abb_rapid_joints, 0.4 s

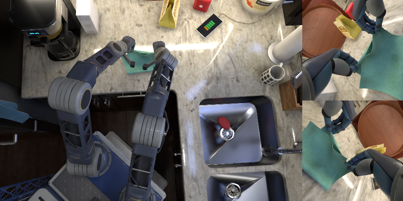R joints -32 47 -3 76 37 26 -50, 761 247 993, 1 1 -100, 62 78 2, 0, tips 14 39 102, 18 50 105, 3 47 104, -10 45 103. L joints 36 28 10 113 54 4 -65, 693 353 995, 2 0 -100, -96 -27 -2, 0, tips 14 -37 102, 18 -48 105, 3 -46 104, -10 -44 102. Torso joints 562. Camera 414 -28 2110, 14 13 -98, 67 -75 0
T_ROB_R: MoveAbsJ [-31.6,46.9,-3.0,75.6,36.9,25.9,-50.4], vmax, fine, tool0;
T_ROB_R: g_MoveTo 0.0;
T_ROB_R: Set_thumb [13.6,39.1,101.8];
T_ROB_R: Set_index [17.8,50.2,105.0];
T_ROB_R: Set_middle [3.3,47.4,104.0];
T_ROB_R: Set_ring [-10.0,45.2,102.5];
T_ROB_L: MoveAbsJ [35.6,27.8,9.9,112.9,53.7,3.9,-65.0], vmax, fine, tool0;
T_ROB_L: g_MoveTo 0.0;
T_ROB_L: Set_thumb [13.8,-37.1,102.0];
T_ROB_L: Set_index [17.8,-48.2,105.0];
T_ROB_L: Set_middle [3.3,-46.0,103.7];
T_ROB_L: Set_ring [-10.2,-43.6,102.2];
Set_torso [562.3];

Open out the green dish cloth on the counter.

T_ROB_R: MoveAbsJ [-38.8,34.5,-9.0,84.8,33.1,27.5,-41.1], vmax, fine, tool0;
T_ROB_R: Set_thumb [14.5,47.4,98.2];
T_ROB_R: Set_index [16.8,40.1,101.9];
T_ROB_R: Set_middle [3.3,45.4,103.0];
T_ROB_R: Set_ring [-10.0,44.7,102.5];
T_ROB_L: MoveAbsJ [29.3,15.0,-2.2,116.3,45.2,16.8,-58.3], vmax, fine, tool0;
T_ROB_L: Set_thumb [14.0,-46.4,97.9];
T_ROB_L: Set_index [17.2,-39.8,101.7];
T_ROB_L: Set_middle [3.5,-45.0,103.3];
T_ROB_L: Set_ring [-10.2,-44.1,102.2];
